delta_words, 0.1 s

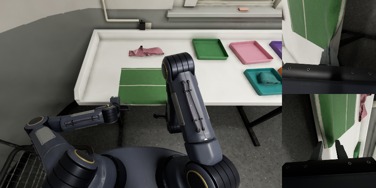R 168 740 417, 0 54 84, 1 -84 54, 33. L -144 735 427, 1 71 70, -1 70 -71, 2. Base. Head 0 56. Camera 749, 0 83 56, 100 0 0

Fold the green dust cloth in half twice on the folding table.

R left 1 up 3 away 4 tipnear 2 close 8 L right 0 close 2 B500500500 E500500
